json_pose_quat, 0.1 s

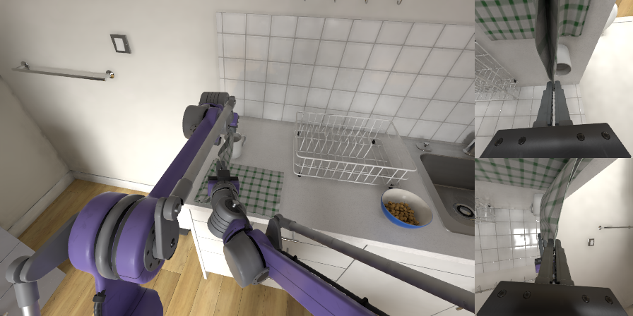R 515 180 200, 90 33 -27, -31 94 11, 3. L 704 189 197, 62 -3 -79, 0 100 -4, 3. Camera 37 18 707, 71 16 -69, 22 -98 0
{"right": {"position": [0.515, 0.180, 0.200], "rotation": [0.587, -0.092, 0.792, 0.138], "gripper": 0.003}, "left": {"position": [0.704, 0.189, 0.197], "rotation": [0.326, -0.008, 0.945, -0.019], "gripper": 0.003}}

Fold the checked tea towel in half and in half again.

{"right": {"position": [0.516, 0.190, 0.227], "rotation": [0.589, -0.109, 0.788, 0.145], "gripper": 0.000}, "left": {"position": [0.704, 0.200, 0.225], "rotation": [0.324, -0.019, 0.944, -0.053], "gripper": 0.005}}
